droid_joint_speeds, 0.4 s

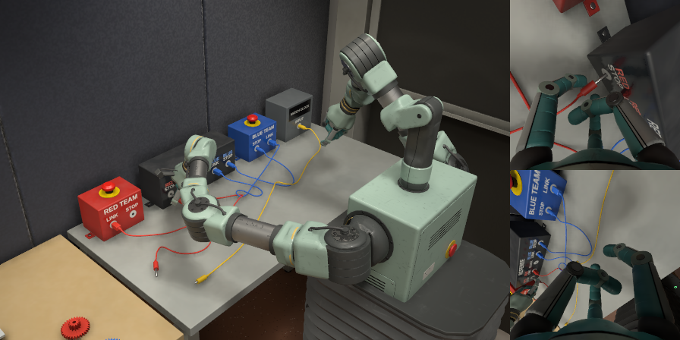R joints 143 -14 139 122 79 49 -112, 504 -336 170, 50 0 -87, -87 0 -50, 33, tips 0 28 102, 20 11 146, -19 12 147. L joints 81 17 -75 65 82 -92 -104, 730 114 57, 50 1 -86, 86 1 50, 33, tips 0 -28 102, 20 -11 146, -20 -11 147. Torso joints 276. Base. Camera -411 988 1027, 58 -62 -53, -73 -68 1

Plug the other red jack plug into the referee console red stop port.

[0.00, 0.00, 0.00, 0.00, 0.00, 0.00, 0.00, 0.77, 0.000, 0.000, 0.000, 0.000, 0.000, 0.000, 0.000, 0.000, 0.000, -0.11, 0.11, -0.07, 0.35, -0.41, 0.14, 0.31, 0.76, 0.000, 0.000, 0.000, 0.000, 0.000, 0.000, 0.000, 0.000, 0.000, 0.000, 0.000, 0.000, 0.000]
